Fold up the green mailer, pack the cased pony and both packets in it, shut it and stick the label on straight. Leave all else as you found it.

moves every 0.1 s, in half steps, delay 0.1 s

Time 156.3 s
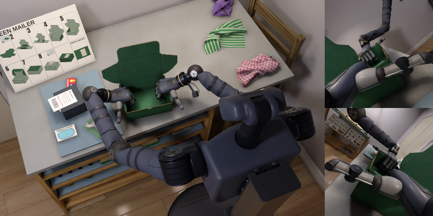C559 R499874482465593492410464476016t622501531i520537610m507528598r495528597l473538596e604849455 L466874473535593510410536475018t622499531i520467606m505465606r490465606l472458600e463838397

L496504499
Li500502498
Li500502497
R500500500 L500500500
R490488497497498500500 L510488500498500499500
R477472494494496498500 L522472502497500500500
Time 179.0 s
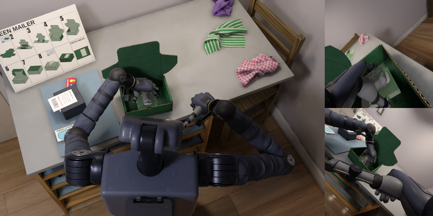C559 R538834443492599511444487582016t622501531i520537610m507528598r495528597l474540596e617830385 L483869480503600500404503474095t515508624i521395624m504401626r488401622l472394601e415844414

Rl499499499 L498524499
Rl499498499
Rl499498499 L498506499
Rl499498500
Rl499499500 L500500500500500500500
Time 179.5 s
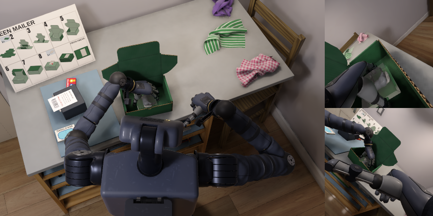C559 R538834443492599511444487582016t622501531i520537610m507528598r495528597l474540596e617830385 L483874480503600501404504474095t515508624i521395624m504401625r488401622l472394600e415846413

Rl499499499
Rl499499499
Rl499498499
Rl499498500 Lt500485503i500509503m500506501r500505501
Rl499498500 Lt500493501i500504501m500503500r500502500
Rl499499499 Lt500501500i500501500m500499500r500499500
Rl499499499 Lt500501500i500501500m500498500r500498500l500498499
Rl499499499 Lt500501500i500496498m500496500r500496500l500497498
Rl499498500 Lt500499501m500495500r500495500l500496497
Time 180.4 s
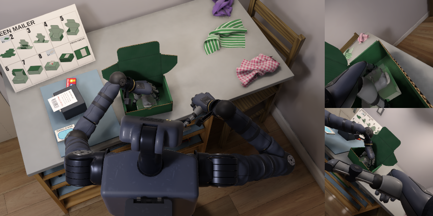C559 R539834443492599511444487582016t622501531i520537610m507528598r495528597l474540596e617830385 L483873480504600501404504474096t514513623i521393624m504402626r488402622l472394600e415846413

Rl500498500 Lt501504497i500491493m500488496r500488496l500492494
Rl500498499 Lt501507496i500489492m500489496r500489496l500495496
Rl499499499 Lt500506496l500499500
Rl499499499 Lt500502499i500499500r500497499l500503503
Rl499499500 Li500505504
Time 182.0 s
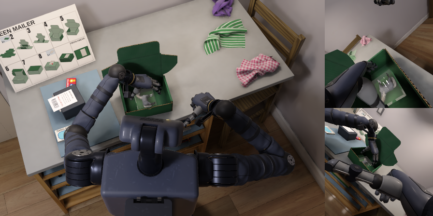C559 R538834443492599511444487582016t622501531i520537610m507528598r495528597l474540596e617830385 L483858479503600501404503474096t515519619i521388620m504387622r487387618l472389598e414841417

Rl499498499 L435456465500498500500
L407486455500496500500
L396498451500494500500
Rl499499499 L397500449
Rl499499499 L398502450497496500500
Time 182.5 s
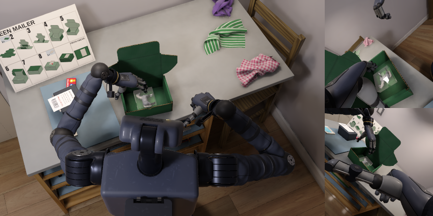C559 R538834443492599511444487582016t622501531i520537610m507528598r495528597l474540596e617830385 L468847472503600502404503471096t515519619i521388620m504387622r487387618l472389598e400839411

Rl499499499 L400502452497494500500
Rl499498500 L401500450e434492423
Rl499498500 L400500449500496500500e439488419
Rl499498500 L398502450500496500500
Rl499498499 L400504452499496502500
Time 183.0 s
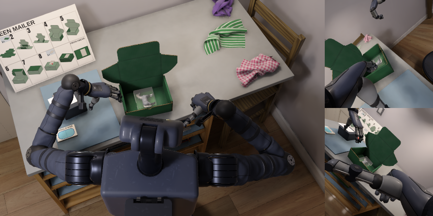C559 R538834443492599511444487582016t622501531i520537610m507528598r495528597l474540596e617830385 L441847458503600501406503467096t515519619i521388620m504387622r487387618l472389598e381837390

L401502450499496502500
Rl499499499 L403500451497494500500e465476417
Rl499499499 L404498453e477482424
Rl499499499 L409500454499496502500e486488432
Rl500499500 L413504457499496502500
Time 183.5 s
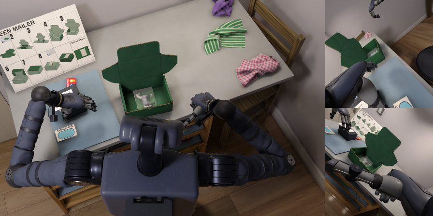C559 R538834443492599511444487582016t622501531i520537610m507528598r495528597l474540596e617830385 L414847445503600502407503463096t515519619i521388620m504387622r487387618l472389598e369831368

Rl500498500 L427504463499496502500
Rl499498500 L445504473
Rl499499499 L467502483
Rl499499499 L487500494
Rl499499499
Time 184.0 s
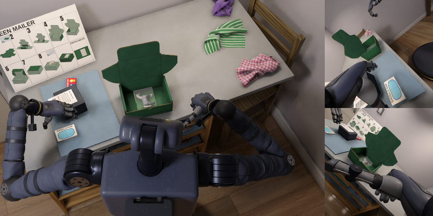C559 R538834443492599511444487582016t622501531i520537610m507528598r495528597l474540596e617830385 L395847436503600502408503460096t515519619i521388620m504387622r487387618l472389598e369830357

Rl499499500
Rl499499500 L500502500t500499501i500499500m500501501r500501501l500502501
Rl499498500 L500518500t500497501m500501500
Rl499498499 L499542502t500492502i500503501m500503500
Rl499498499 L499564502t500499500i500502501m500501500l499500500
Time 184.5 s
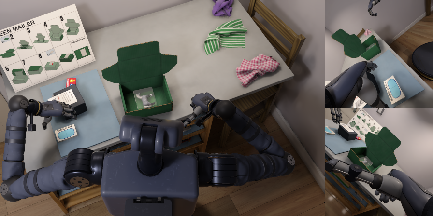C559 R538834443492599511444487582016t622501531i520537610m507528598r495528597l474540596e617830385 L394849436502600501408502460096t515518620i521387620m504388622r487387619l473391599e369831356

L500578500
Rl499499499 L501576498
Rl500499499 L501564498
Rl500499500 L500550500
Rl499499500 L500544500
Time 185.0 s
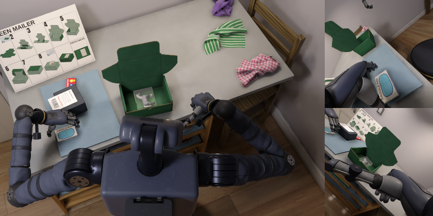C559 R538834443492599511444487582016t622501531i520537610m507528598r495528597l474540596e617830385 L394867435502600501408503460096t515517620i521389621m504389622r487388619l472391599e374837353

Rl499499500 L500530500
Rl499499499 L500512500
Rl499498499
Rl499498499
Rl499498500 Li500501500r500502501l500501501
Rl499499500 Lt500496503i500505503m500504503r500507502l500505504
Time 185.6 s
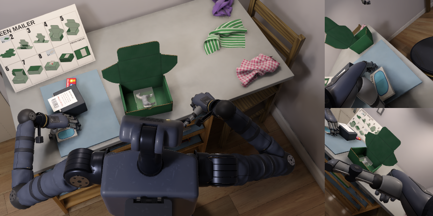C559 R538834443492599511444487582016t622501531i520537610m507528598r495528597l474540596e617830385 L394873436502600501408502460096t515517620i521389621m504389622r487388619l472391599e375839352

Rl499499499 Li500504503
Rl499499499 Lt500495502i500505502m500505502l500505503
Rl499498499 Lt500495502i500507502m500506501r500506501l500504502
Rl499498500 Li500505501r500507501
Rl499498500 Li500503500l501500500
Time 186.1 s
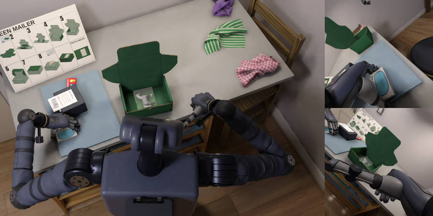C559 R538834443492599511444487582016t622501531i520537610m507528598r495528597l474540596e617830385 L394873436502600501408503460096t515512623i521398625m504394625r488396621l472398603e375839352

Rl499499499 L500502500t500498501m500505500r500505500l500499500
Rl500499499 Lt500498501i501495499m500505500r500504500
Lt500502499i501493498m500505500r500504500
Rl499498500 Lm500506500r500505500l500503502
Rl499499500
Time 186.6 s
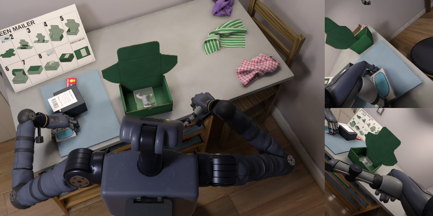C559 R538834443492599511444487582016t622501531i520537610m507528598r495528597l474540596e617830385 L394873436502600501408503460096t515511623i521399626m504399625r488405622l472397603e375839352

Rl499499500 Lt500501500m500506500r500504500l500503502
Rl499499499 Lm500506500r500505500l500503501
Rl499498499 Lm500506500l500503502
Rl499498499 L500500500m500506501r500499500l500505502
Lt500499500m500506501l500505502
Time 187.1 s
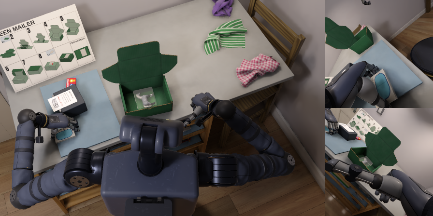C559 R538834443492599511444487582016t622501531i520537610m507528598r495528597l474540596e617830385 L394873436502600501408503460096t515514622i521398626m504406624r487410622l472404607e375839352

Rl499499500 Lm500506500l500502501
Rl499499500 Lm500505500l500507502
Rl499499499 Lm499500500l500504501
Rl499498499 Lt500487503i500504501m500502500r500501500l500498499
Rl499498499 Lt500476504i499510502m500505500r500502500
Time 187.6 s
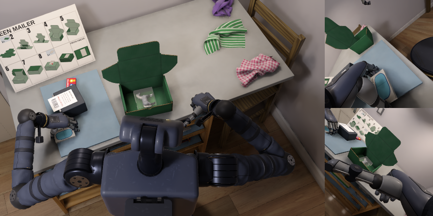C559 R538834443492599511444487582016t622501531i520537610m507528598r495528597l474540596e617830385 L394873436502600501408503460095t516513622i521398626m504409625r488408622l472412609e375839352

Rl499498500 Lt500470504i499513503m500508500r500503500
Rl499499500 L500500500m500511499r500505500
Rl499499499 L500498500t499471503i500511500m500516499r500506500l500503501
Rl499499499
Rl499498499 L500498500t498473503
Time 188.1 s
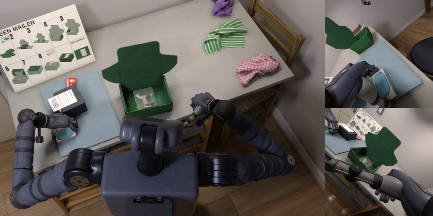C559 R538834443492599511444487582016t622501531i520537610m507528598r495528597l474540596e617830385 L394873436502600501408503460084t517506625i520406627m504408625r487408622l472407608e375839352

Rl499498500 L500496500t497472503i500508501r501506500
Rl500498500 L499492502
Rl500499499 L499488502
Rl499499499 L500482500
Rl499499499 L500478500
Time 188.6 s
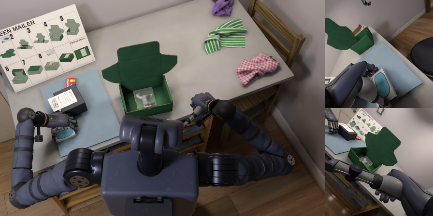C559 R538834443492599511444487582016t622501531i520537610m507528598r495528597l474540596e617830385 L394871436502600501408502460084t516507625i520407627m503408625r487409622l472410608e375838352

Rl499499500 L500474500
Rl499499500 L500480500
Rl499498500 Lt496472503m501515499
Rl499498499
Rl499498499
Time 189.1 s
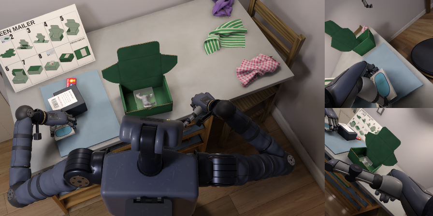C559 R538834443492599511444487582016t622501531i520537610m507528598r495528597l474540596e617830385 L394867436502600501408502460084t515507625i520407627m504408625r487408622l472410608e374837353

hold
Rl499499499 L500484500
Rl499499500 L500460500
Rl499499500 L504436501
Rl499498500 L512420505t499473503i501507501
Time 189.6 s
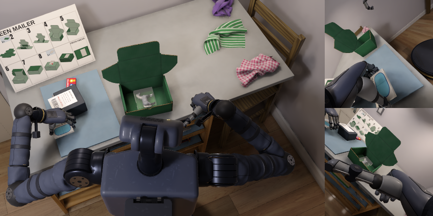C559 R538834443492599511444487582016t622501531i520537610m507528598r495528597l474540596e617830385 L394861436502600501408503460084t514507624i521407627m504408625r487408622l472410608e373835354

Rl499498499 L534432518498502499500
L565460535498504499500
L588482547500504500500
Rl500499499 L597492552500504500500
Rl500499499 L600496551501504498500e521516579
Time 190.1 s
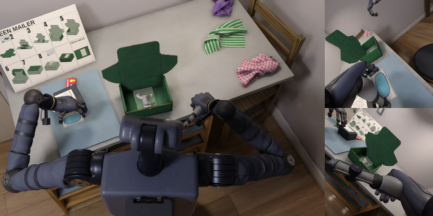C559 R538834443492599511444487582016t622501531i520537610m507528598r495528597l474540596e617830385 L409849443502600500407502463084t515507625i521407627m504408625r488408622l472410608e369830365

Rl500499500 L601498554501504498500e534528585
Rl499499500 L601498554501504498500e544528588
Rl499499500 L599498553501504498500e551526586
Rl499499499 L600498551501504498500e559526582
Rl499498499 L602500553501504498500
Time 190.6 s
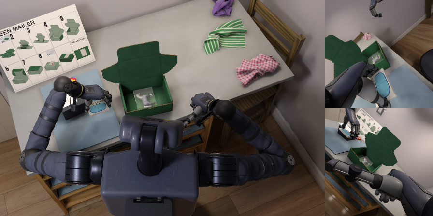C559 R538834443492599511444487582016t622501531i520537610m507528598r495528597l474541596e617830385 L436848457502600500406502466084t515507625i521407627m504408625r488408622l472410608e378835387

Rl499498499 L602500553503506500500
Rl499498500 L602498553503506500500
Rl499499500 L603498551501504498500
Rl499499500 L603500551501504498500
Rl499499499 L602504550501504498500
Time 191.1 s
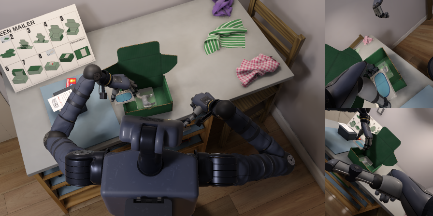C559 R538834443492599511444487582016t622501531i520537610m507528598r495528597l474540596e617830385 L463848471502600500404502471084t515507625i521407627m504408625r488408622l472410608e396838409

Rl499498499 L600508548503504500500
Rl499498499 L578530541503504500500t499474503i499508500r499506501
L544556528
Rl499499500 L516566516
Rl499499500 L501558506
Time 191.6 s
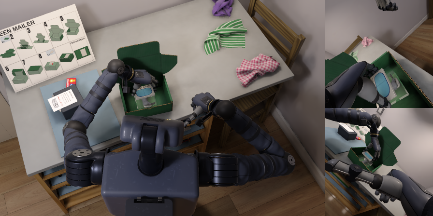C559 R539834443492599511444487582016t622501531i520537610m507528598r495528597l474540596e617830385 L483856481502600500403502474084t515507625i520408627m504409625r487409622l472410608e414838420

Rl499499499 L497548500
Rl499498499 L498540499t498475503r501504500
Rl499498499 L498528499
L498512499
Rl499499500
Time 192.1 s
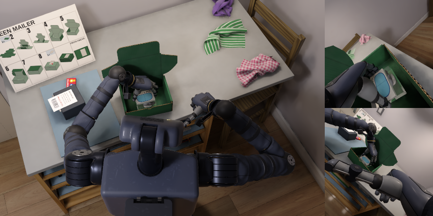C559 R539834443492599511444487582016t622501531i520537610m507528598r495528597l474540596e617830385 L482866481502600501404503474084t515507624i520408627m504409625r487409622l472410608e414842416

Rl499499500
Rl499499499 L500500500500500500500
Rl499498499
Rl499498499
Rl499498500
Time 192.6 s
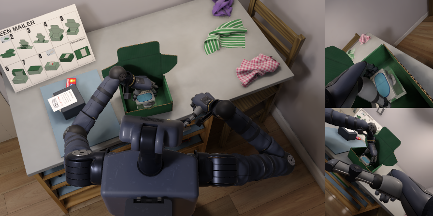C559 R538834443492599511444487582016t622501531i520537610m507528598r495528597l474540596e617830385 L482866481502600501404502474084t515507625i520408627m504409625r487409622l472410608e414842416

Rl499499500
Rl499499499 Lt498486503i500504501m501508500r500503500
Rl500499499 Lt500499500i500501500m500501500r500501500
Lt500501500i500499500m500499500r500499500l500499500
Rl499498500 Lt500501500i500497500m500497500r500497500
Rl499499500 Lt500501499i500496500m500496500r500496500l500497499
Rl499499500 Lt500505498i500492499m500490500r500489500l500492496
Rl499499499 Lt500513493i500486495m500482497r500483497l500486493
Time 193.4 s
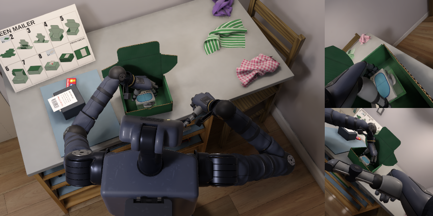C559 R538834443492599511444487582016t622501531i520537610m507528598r495528597l474540596e617830385 L482866481502600501404502474091t515511623i521404627m504405625r487406622l472408608e414842416

Rl499498499 Lt500509495i500488495r500485496l499484491
Rl499498499 Lt500502498i500491496
hold
Rl499499500 L500500500
Rl499499500
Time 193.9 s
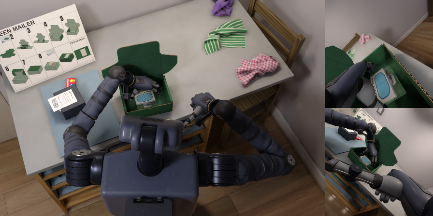C559 R538834443492599511444487582016t622501531i520537610m507528598r495528597l474540596e617830385 L482866481502600501404502474096t516519619i521389621m504388622r487388618l472390599e414842416

Rl499499499 L500490500
Rl499498499 L499472502498500499500
Rl499498499 L500450500
Rl499498500 L500434497
Rl499499500 L489432488500496500500
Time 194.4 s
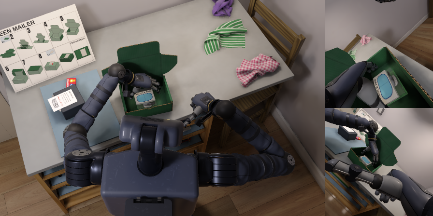C559 R538834443492599511444487582016t622501531i520537610m507528598r495528597l474540596e617830385 L482860482503600501404503474096t516518619i521389621m504387622r487388618l472390598e414840418

Rl499499499 L462438474500488500500
Rl499499499 L435454462500480500500
Rl499498499 L413478457500476500500
Rl499498500 L402498456500472500500
Rl499498500 L399504453497472500500
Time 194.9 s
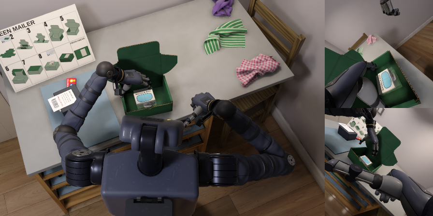C559 R539834443492599511444487582016t622501531i520537610m507528598r495528597l474540596e617830385 L473847476503600502407503464096t516518619i521389621m504387622r487388618l472390598e403838413

Rl499499499 L399502453497472500500
Rl500499499 L400498454499472502500
L402496453500472500500e435490415
Rl499499500 L402496456500470500500e441486411
Rl499499500 L401498466499468502500e448480416
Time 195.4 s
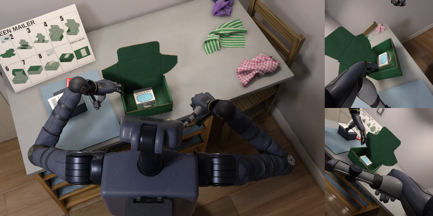C559 R538834443492599511444487582016t622501531i520537610m507528598r495528597l474540596e617830385 L443847462503600502421503438096t516518619i521389621m504387622r487388618l472390598e382838391

Rl499499500 L402498481499468502500
Rl499498499 L408500505497466500500
Rl499498499 L420502535499464502500
Rl499498499 L432504558499462502500
L442502574500462500500
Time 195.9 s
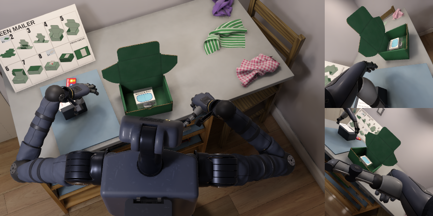C559 R538834443492599511444487582016t622501531i520537610m507528598r495528597l474540596e617830384 L418847461502600502444503417096t516518619i521389621m504387622r487388618l472390598e372833376

Rl499499500 L446502582500464500500
Rl499499500 L447502586502464501500
Rl499499499 L448502589502462501500
Rl499498499 L446500588502462501500r500499500
Rl499498499 L446502582502464501500
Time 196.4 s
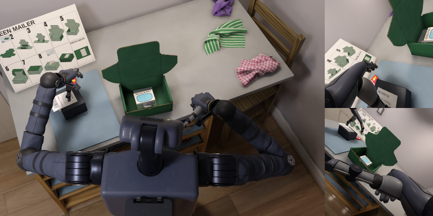C559 R538834443492599511444487582016t622501531i520537610m507528598r495528597l474540596e617830385 L403847482501600502476502403096t516518619i521389621m504387622r487388618l472390598e377833388

Rl499498500 L448504579502466501500
Rl499499500 L456504570500470503500
Rl499499499 L467500553500476503500
Rl500499499 L479500535502486501500
L492498516502494501500
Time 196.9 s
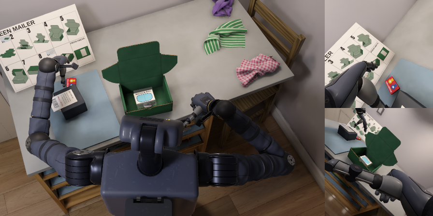C559 R538834443492599511444487582016t622501531i520537610m507528598r495528597l474540596e617830384 L390848501500600502505502400096t516518619i521389621m504387622r487387618l472390598e383830403

Rl499498500
Rl499499500
Rl499499500
Rl499499499 L500500503t500495503i500508504m500509503r500508503l500506504
Rl499498499 L502500507500496500500t499490505i500512504m500513503r500513503l501510506
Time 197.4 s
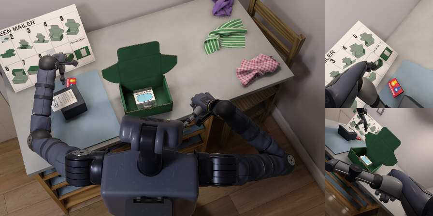C559 R538834443492599511444487582016t622501531i520537610m507528598r495528597l474540596e617830384 L389848503500600502508502400096t516518619i521389621m504387622r487387618l472390598e384829404

Rl499498499 L502510510i500513503m500512502l501509506
L502530507t500491502i500509501r500508501l500507504
Rl499499500 L502548501t500491501i500505500m500505500r500506500
Rl499499500 L501560498t500495500m500505500r500505500l500504502
Rl499499499 L501560498500498500500t500499500m500501500
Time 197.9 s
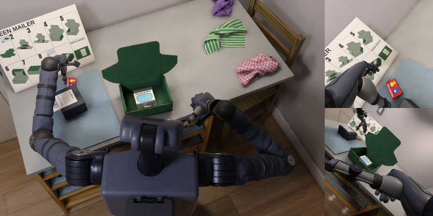C559 R539834443492599511444487582016t622501531i520537610m507528598r495528597l474540596e617830384 L389852505500600502510502401089t515506624i521404625m504401625r487401621l472401605e386831404

Rl499498499 L498554499t500495501i500504501m500502501
Rl499498499 L499548502500500500500t500498500i501500500m500501500
Rl499498500 L500542503t500496500i500502500m500502500
Rl499499500 L502538501t500492501i500504501m500503500
Rl499499499 L500534500t500501500i500499500m500501500
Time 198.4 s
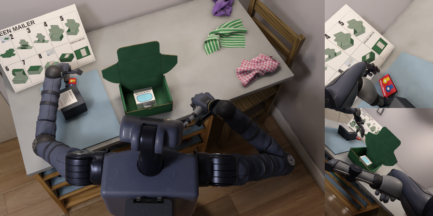C559 R538834443492599511444487582016t622501531i520537610m507528598r495528597l474540596e617830385 L389866505500600502510502401079t515500625i521407626m504405625r487405621l472404607e388836402

Rl499499499 L500526500m500499500
Rl499498499 Lt500505499m500499500
Rl499498500 L501504498
Rl499498500
Rl499499499 L498502499
Rl500499499 Lt500496500i500504500m500505500r500506500l500503501
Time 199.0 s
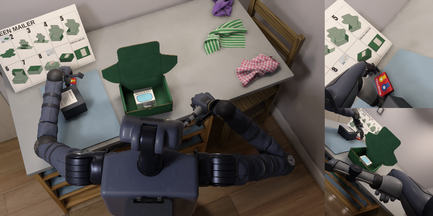C559 R538834443492599511444487582016t622501531i520537610m507528598r495528597l474540596e617830384 L389873505500600502510502401079t515500625i521406626m504406625r487405621l472404607e389837401

hold
Rl499499500 Li500504500m500505500r500506500
Rl499499500 L500502500t500495500i500504500m500505500r500506500l500507502
Rl499499500 Li500504500m500505500r500506500l500510502
Rl499498499 Lt500495500i500504500m500505500r500506500
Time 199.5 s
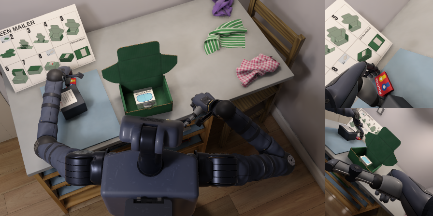C559 R538834443492599511444487582016t622501531i520537610m507528598r495528597l474540596e617830384 L389873505500600502510502401070t515497624i521412626m504413625r487413621l473411609e389837401

Rl499498499 Lt500495500i500504500m500505500r500505500l500505500
Rl499498499 Lt500495500i500504500m500505500r500505500l500504500
Lt500494500i500505500m500505500r500505500l500504500
Rl499499500 Lt500494500i500504500m500505500r500505500l500504500
Rl499499500 Lt500494500i500505500m500505500r500505500l500504500
